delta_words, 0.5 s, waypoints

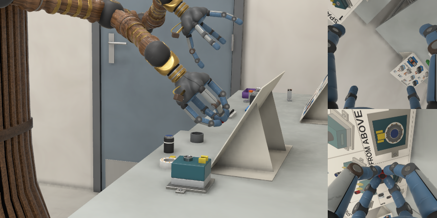R 184 354 1675, 72 69 -9, -22 34 91, 13, tips 0 -16 178, 17 0 178, 0 17 178, -16 0 178. L 216 153 2110, 76 64 -14, -62 77 15, 195, tips 0 110 179, 110 0 179, 0 -110 179, -110 0 179. Camera 1341, 0 19 98, 100 -2 0

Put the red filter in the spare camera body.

R left 74 up 25 near 177 tipnear 3 cw 1 tipleft 25 close 13t500509495i488500494m500487493r512500494 L right 0t500500500i500500500m500500500r500500500
